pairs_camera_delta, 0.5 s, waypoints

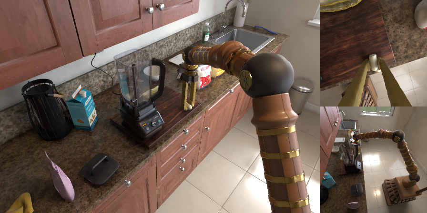R 162 -9 1281, 1 77 64, 81 -38 44, 27. Camera 860, -1 -77 -64

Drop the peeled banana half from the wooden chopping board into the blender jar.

position x=-50 y=-124 z=-133 rotation rx=+1.3 ry=-1.1 rz=-0.9 grip=-3
